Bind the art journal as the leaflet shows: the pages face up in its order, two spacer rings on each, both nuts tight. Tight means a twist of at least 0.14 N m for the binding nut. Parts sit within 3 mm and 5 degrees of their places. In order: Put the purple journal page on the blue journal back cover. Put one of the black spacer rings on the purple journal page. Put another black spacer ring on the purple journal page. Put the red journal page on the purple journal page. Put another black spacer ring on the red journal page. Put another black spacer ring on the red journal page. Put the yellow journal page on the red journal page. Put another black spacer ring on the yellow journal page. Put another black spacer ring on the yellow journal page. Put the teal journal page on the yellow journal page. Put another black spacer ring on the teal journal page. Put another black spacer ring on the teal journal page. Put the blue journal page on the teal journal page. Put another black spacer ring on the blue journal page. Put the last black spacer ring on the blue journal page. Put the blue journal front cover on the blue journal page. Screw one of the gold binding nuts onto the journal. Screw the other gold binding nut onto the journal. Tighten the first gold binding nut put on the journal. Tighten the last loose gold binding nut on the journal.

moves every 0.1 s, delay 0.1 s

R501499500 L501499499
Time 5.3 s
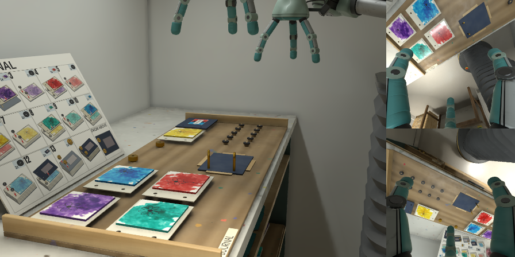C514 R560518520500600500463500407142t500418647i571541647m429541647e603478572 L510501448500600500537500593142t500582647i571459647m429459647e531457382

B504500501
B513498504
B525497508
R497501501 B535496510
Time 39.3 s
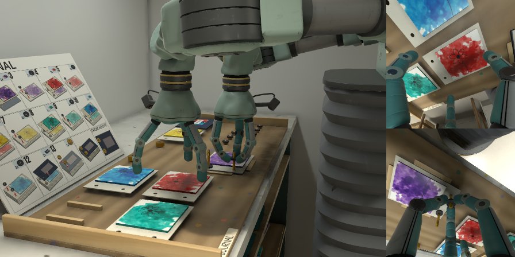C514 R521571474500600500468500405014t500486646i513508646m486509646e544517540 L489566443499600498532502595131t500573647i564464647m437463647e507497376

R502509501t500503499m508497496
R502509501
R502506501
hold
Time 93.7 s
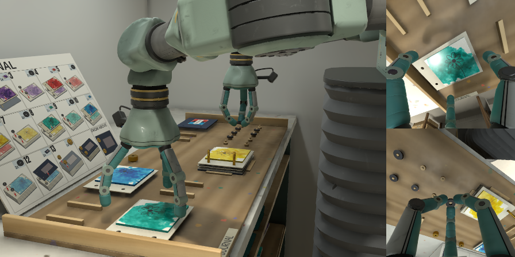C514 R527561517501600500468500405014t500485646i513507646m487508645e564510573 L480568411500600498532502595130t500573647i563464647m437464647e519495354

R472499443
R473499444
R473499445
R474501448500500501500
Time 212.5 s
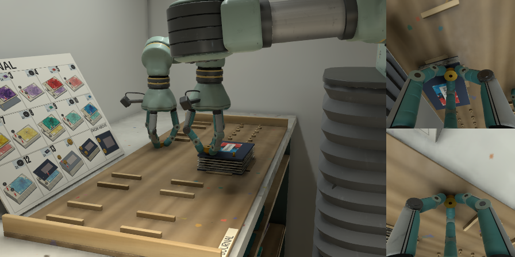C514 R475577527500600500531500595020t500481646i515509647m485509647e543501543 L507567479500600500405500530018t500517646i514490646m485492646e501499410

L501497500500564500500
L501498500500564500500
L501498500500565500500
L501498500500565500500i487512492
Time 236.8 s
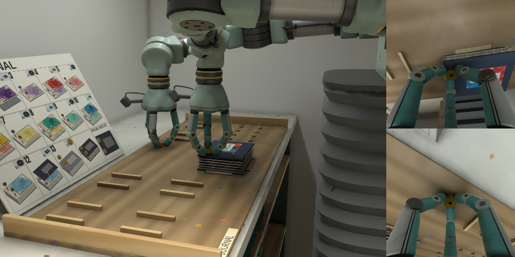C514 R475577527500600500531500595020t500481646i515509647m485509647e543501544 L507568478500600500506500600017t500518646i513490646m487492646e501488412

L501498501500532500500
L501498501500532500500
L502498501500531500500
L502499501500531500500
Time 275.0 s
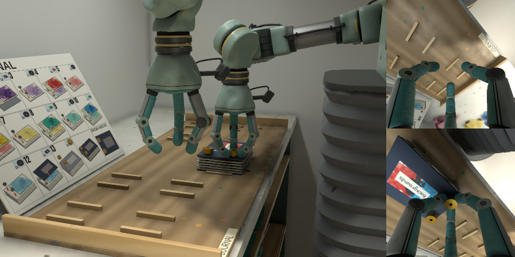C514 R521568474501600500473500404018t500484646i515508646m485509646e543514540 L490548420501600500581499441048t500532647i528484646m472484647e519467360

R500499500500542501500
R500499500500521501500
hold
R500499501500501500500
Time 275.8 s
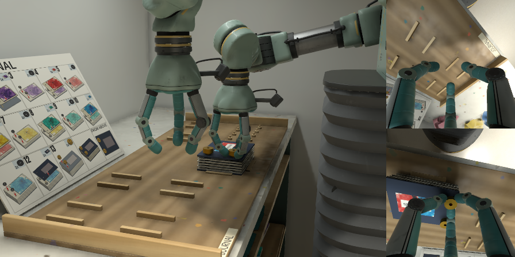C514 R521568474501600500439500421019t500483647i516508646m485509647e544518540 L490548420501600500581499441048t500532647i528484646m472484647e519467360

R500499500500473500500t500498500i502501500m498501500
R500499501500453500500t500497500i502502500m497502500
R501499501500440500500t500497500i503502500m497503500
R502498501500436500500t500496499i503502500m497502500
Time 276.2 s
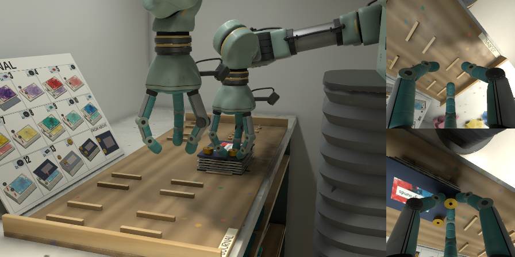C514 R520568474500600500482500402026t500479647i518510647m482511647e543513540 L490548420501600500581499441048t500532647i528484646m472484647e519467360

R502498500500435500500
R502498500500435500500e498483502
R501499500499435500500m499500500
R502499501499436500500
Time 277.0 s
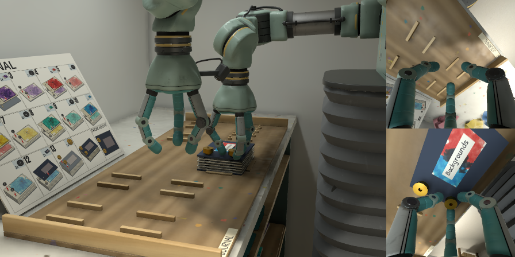C514 R521568474500600500599500486031t500476646i520512647m480512647e541498540 L490548420501600500581499441048t500532647i528484646m472484647e519467360

R501498500500435500500
R502499501500436500500
R502499501499436500500
R502498501499436500500
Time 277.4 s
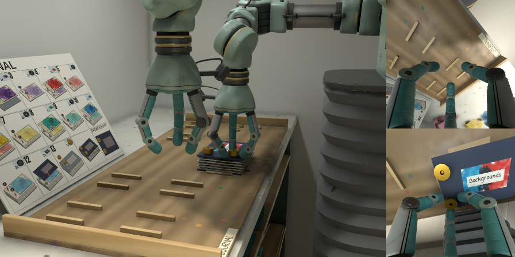C514 R521568474500600500578500562031t500476646i520512647m480512647e541491539 L490548420501600500581499441048t500532647i528484646m472484647e519467360

R501498501500435500500
R501499501500435500500
R501499500500435500500
R501499500500436500500
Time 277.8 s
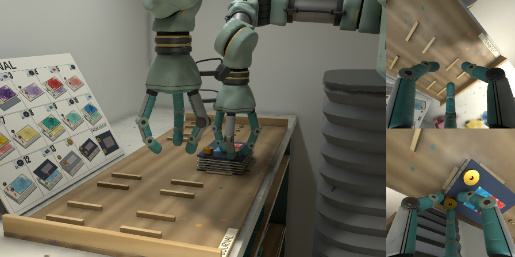C514 R520568474500600500509500600031t500476646i520512647m480512647e541486537 L490548420501600500581499441048t500532647i528484646m472484647e519467360

R501498501500436500500
R501498501500436500500
R501498501499435500500
R501499501499435500500
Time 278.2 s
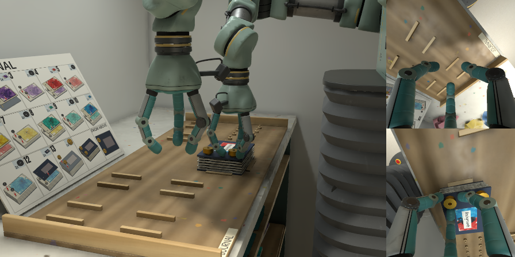C514 R520567474500600500434500575031t500476646i520512647m480512647e541481535 L490548420501600500581499441048t500532647i528484646m472484647e519467360

R501499501500435500500
R502499500500436500500
R501499500500436500500
R501498501500436500500
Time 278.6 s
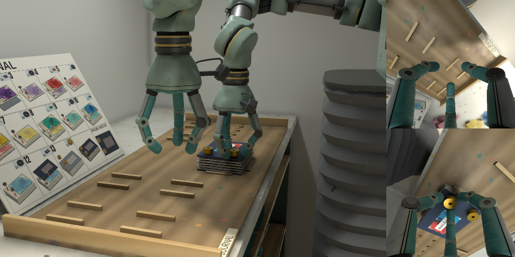C514 R520568474500600500400500505031t500476646i520512647m480512647e541477534 L490548420501600500581499441048t500532647i528484646m472484647e519467360

R501498501500435500500
R502498501500439500500
R501499500500457500500
hold
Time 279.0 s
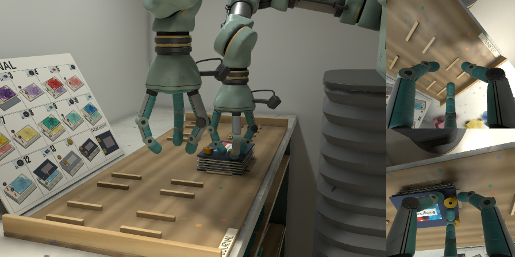C514 R521567474500600500422500437031t500476646i520512647m480512647e541474532 L490548420501600500581499441048t500532647i528484646m472484647e519467360

hold
hold
hold
R502498501500502500500t500504501i495498500m504497500
R502498501500508500500
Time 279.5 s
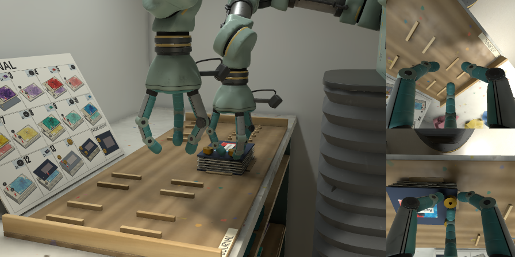C514 R520568474500600500426500433031t500476646i520511647m480512647e541474532 L490548420501600500581499441048t500532647i528484646m472484647e519467360

R502499501500526500500t500504500i495498500m504497500
R502499500500546500500t500506500i495497500m505497500e499510505
R502499500500559500500t500506500i499499500m505498500
R501499501500564501500t500503499i496497498m504498498
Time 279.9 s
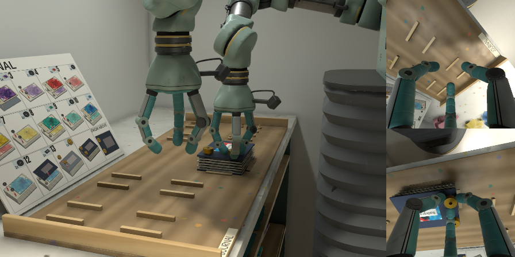C514 R521567474501600500406501465021t500481647i516509647m484509647e541477533 L490548420501600500581499441048t500532647i528484646m472484647e519467360

R501499501500565501500t500509495i487493493m512493493
R501499501500565501500t500515491i478490487m518487487
R501498501500565500500t500517490i476490485m520486486
R501498501500565500500t500516491i477491486
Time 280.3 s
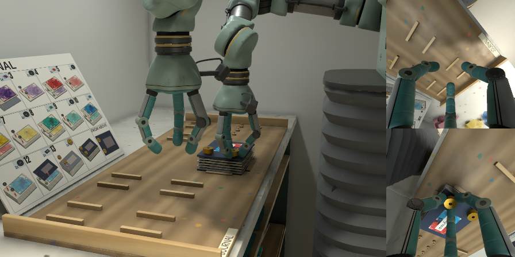C514 R520568474500600500410500543018t500483646i515507646m486509646e541480535 L490549420501600500581499441048t500532647i528484646m472484647e519467360

R501498501500565500500i478491487
R501499500500565500500
R501498500500565501500i478492488
R501498500500565501500
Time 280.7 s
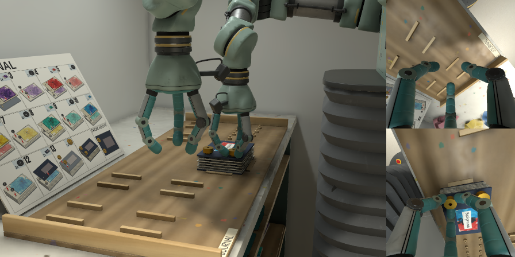C514 R520568474501600500469500595018t500483646i515507646m486509646e541484536 L490548420501600500581499441048t500532647i528484646m472484647e519467360

R502498500500564501500
R502498500500562500500
R502498500500553500500e500517504
R501498500500542500500
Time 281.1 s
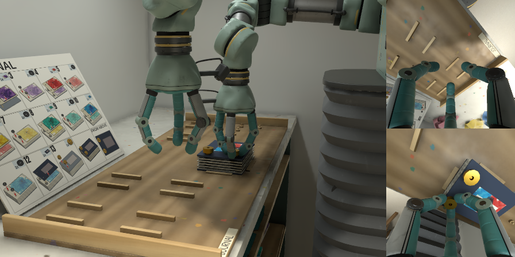C514 R521568474500600500546500589018t500483646i515507646m486509646e541488538 L490548420501600500581499441048t500532647i528484646m472484647e519467360

R501499501500534500500t500515492i477492487m520486486
R501499501500531501500
R501498501500530501500
R502498501500530500500
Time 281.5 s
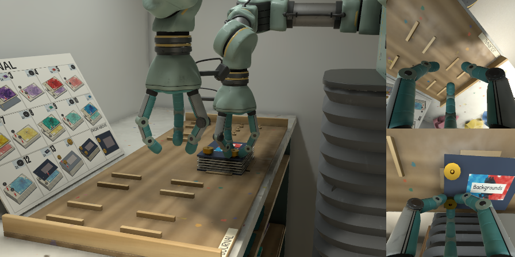C514 R520568474500600500579500561018t500483646i514508646m485509646e541492539 L490548420501600500581499441048t500532647i528484646m472484647e519467360

R501498500500530500500
R501498500500530500500
R501498500500530501500
R501498500500530501500
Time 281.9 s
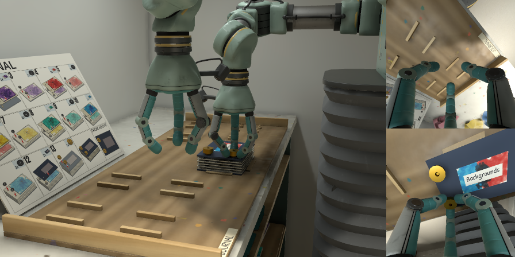C514 R521568474500600500596500527018t500483646i514508646m485508646e541495540 L490548420501600500581499441048t500532647i528484646m472484647e519467360

R502498500500530500500
R501498500500530500500i481489488m520489487
R501498500500530500500
R501498500500530500500
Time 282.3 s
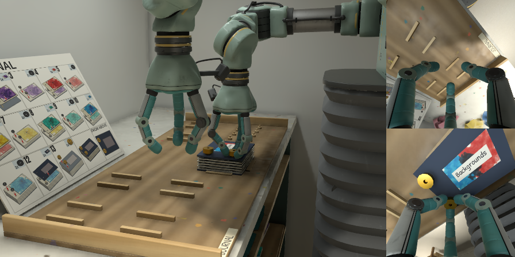C514 R521568474500600500599500490016t500485645i513507645m485508646e541498540 L490548420501600500581499441048t500532647i528484646m472484647e519467360

R501498500500530500500
R501498500500530501500
R501498500500530501500i478492487m520486487
R501498500500530500500
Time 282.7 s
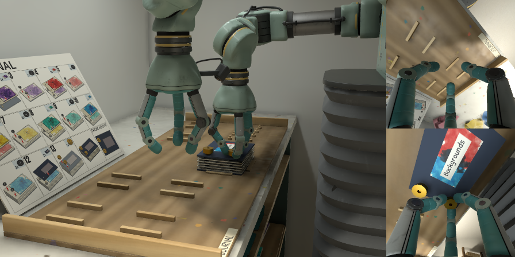C514 R521568474500600500589500454017t500484645i515505646m486511646e541501540 L490548420501600500581499441048t500532647i528484646m472484647e519467360

R501498500500530500500t500513494i478495489m517485489
R501498500500530500500t500514493i476495487m518483487
R501498500500530501500i475496486m517481487
R501498500500530500500i474497486
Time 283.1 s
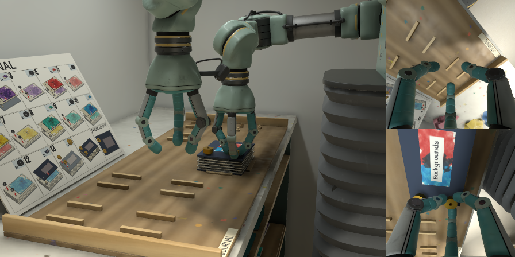C514 R521568474500600500565500424018t500484645i516504646m487512646e542504540 L490548420501600500581499441048t500532647i528484646m472484647e519467360

R501498500500524500500m516480487
R501499500500498500500i473498487m516479487
Rt500515492i473499486m515477487
hold
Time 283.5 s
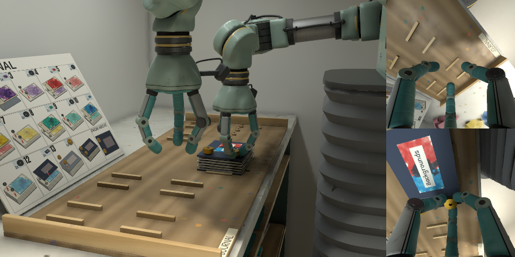C514 R521568474501600501552500415018t500483645i516505646m487512646e542505540 L490548420501600500581499441048t500532647i528484646m472484647e519467360

hold
Ri479492487m515479486
Ri483488489m515479487
hold
R500499502500501500500
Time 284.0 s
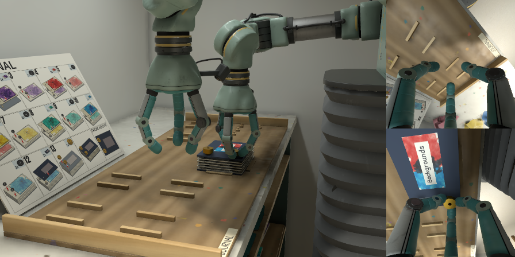C514 R521568474500600501556500417018t500482646i510512645m487510646e542505540 L490548420501600500581499441048t500532647i528484646m472484647e519467360

R500499502500504500500i483487489
R500499502500507500500
R500499502500508501500i484486489m514478487
R500499502500507501500
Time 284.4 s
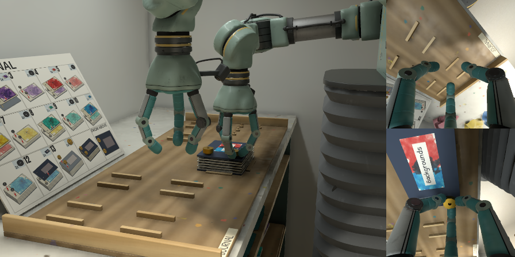C514 R521568473500600500551500414018t500482646i511511645m487510646e542505540 L490548420501600500581499441048t500532647i528484646m472484647e519467360

hold
hold
R500499503500501500500
Rt500518491i484487489m512478487
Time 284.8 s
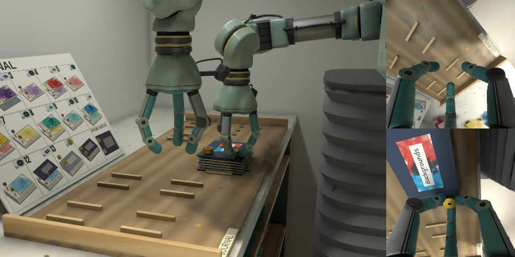C514 R521568473500600500548500412018t500481646i511510645m487510646e542506540 L490548420501600500581499441048t500532647i528484646m472484647e519467360

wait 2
Rt500510496i491493495m508488494
R500497503t500501500i499499500m501499500
R500491505t500499500i501501500m499501500
R501484509t500497500i502501500m497500500
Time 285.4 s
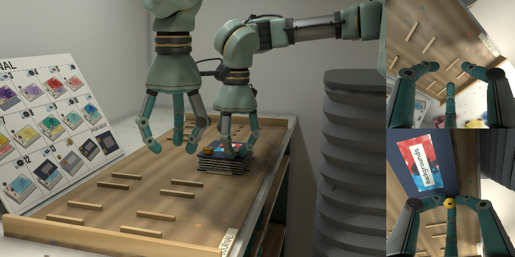C514 R521567474500600500547500412021t500480647i513512646m486512647e542505541 L490548420501600500581499441048t500532647i528484646m472484647e519467360

R502477522t500496499i502501499m497500499
R503474536t500493500i507503500m493502499
R504475549t500490500i512505500m489505500
R504478555i511504501
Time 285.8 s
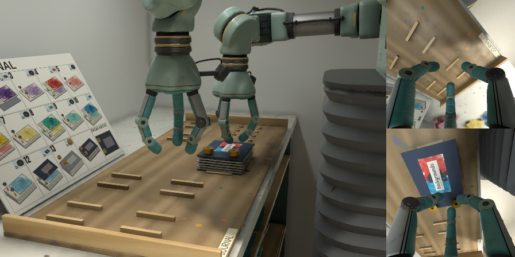C514 R521559485500600500547500412035t500473646i519514646m479514646e546499551 L490548420501600500581499441048t500532647i528484646m472484647e519467360

R504481558i508502500m493502500
R502482558m497501500
R502483556i502500500
R502484551
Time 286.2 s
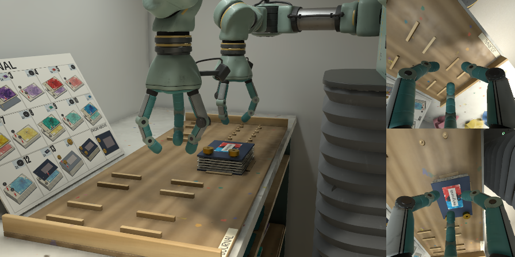C514 R522552505500600500547500412047t500468646i527516646m473516646e556493567 L490548420501600500581499441048t500532647i528484646m472484647e519467360

R503487541
R503490529
R502494516
hold
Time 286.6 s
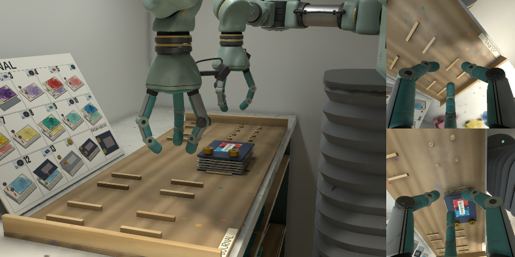C514 R522549517500600500547500412047t500468646i527516646m473516646e563490575 L490548420501600500581499441048t500532647i528484646m472484647e519467360

hold
hold
hold
hold
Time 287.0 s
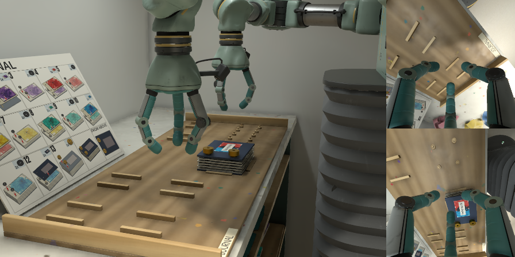C514 R522549518500600500547500412047t500468646i527516646m473516646e563490575 L490548420501600500581499441048t500532647i528484646m472484647e519467360

hold
hold
hold
hold
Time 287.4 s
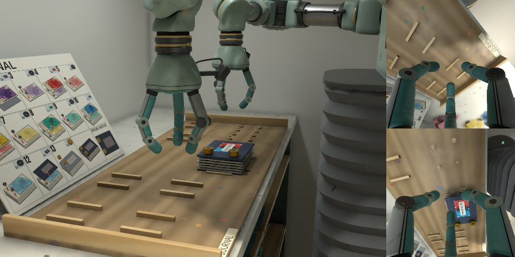C514 R522549518500600500547500412047t500468646i527516646m473516646e563490575 L490548420501600500581499441048t500532647i528484646m472484647e519467360

hold
hold
hold
hold
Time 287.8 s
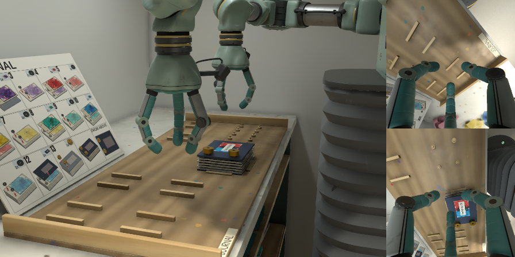C514 R522549518500600500547500412047t500468646i527516646m473516646e563490575 L490548420501600500581499441048t500532647i528484646m472484647e519467360

done
